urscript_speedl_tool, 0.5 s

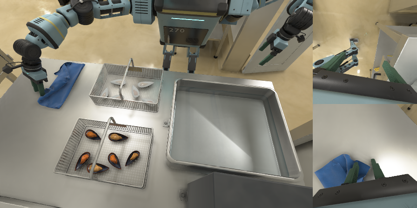R -587 597 447, -24 91 -35, -83 0 55, 37. L 560 559 645, -20 98 7, -33 -1 -94, 110. Camera 1514, -1 85 52, 100 1 0

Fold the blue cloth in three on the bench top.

speedl(in_tool([0.002, 0.001, -0.043, -0.11, -0.21, 0.30]), a=5) # right
rq_move(164) # right
speedl(in_tool([0.000, 0.000, 0.000, 0.00, 0.00, 0.00]), a=5) # left
rq_move(0) # left
